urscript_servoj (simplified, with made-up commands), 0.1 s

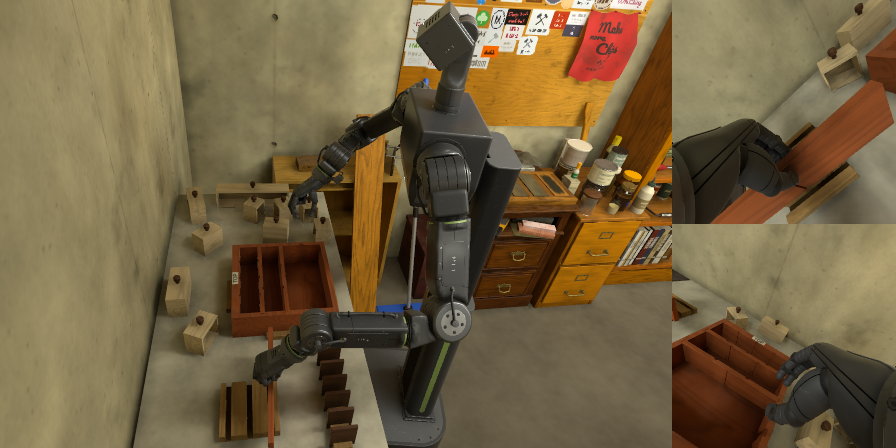R joints 33 41 -64 133 20 -77 71, 390 -41 233, -5 25 -97, 98 19 0, 30, tips 12 18 105, 20 60 105, 5 61 105, -8 34 55, -18 33 50. L joints -13 33 16 99 33 -57 3, 426 451 116, 0 0 -100, -98 -19 0, 7, tips 12 -27 105, 21 -46 106, 5 -47 105, -9 -34 52, -18 -33 47. Torso joints 940. Base. Camera 338 1079 1068, -3 -79 -61, -100 -2 9
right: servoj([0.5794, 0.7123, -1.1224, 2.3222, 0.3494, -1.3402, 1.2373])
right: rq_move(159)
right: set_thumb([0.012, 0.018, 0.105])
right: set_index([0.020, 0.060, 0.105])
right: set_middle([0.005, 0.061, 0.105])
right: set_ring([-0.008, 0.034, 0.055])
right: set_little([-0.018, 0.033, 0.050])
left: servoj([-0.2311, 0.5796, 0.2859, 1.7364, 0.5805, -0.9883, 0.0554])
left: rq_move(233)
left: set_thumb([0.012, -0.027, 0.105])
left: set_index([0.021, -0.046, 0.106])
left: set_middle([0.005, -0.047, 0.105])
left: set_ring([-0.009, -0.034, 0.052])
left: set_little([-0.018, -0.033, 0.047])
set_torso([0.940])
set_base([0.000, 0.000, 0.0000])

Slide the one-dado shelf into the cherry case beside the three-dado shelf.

right: set_thumb([0.012, 0.017, 0.105])
left: servoj([-0.2355, 0.6261, 0.3300, 1.8437, 0.6118, -1.1058, 0.1012])
left: rq_move(255)
left: set_thumb([0.014, -0.045, 0.098])
left: set_index([0.018, -0.036, 0.102])
left: set_middle([0.004, -0.038, 0.100])
left: set_ring([-0.009, -0.033, 0.050])
left: set_little([-0.018, -0.033, 0.046])
set_base([0.000, 0.000, -0.0001])
